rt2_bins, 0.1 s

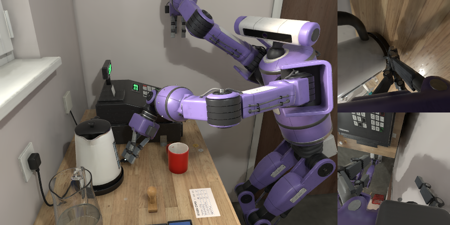R 463 -399 418, 0 0 -100, 0 -100 0, 128. L 721 158 47, 49 32 -81, -67 -45 -59, 0. Camera 649 1006 628, -9 -90 -43, -99 10 0

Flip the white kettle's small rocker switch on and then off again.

0 128 128 128 128 128 128 0 127 128 129 128 128 128 255
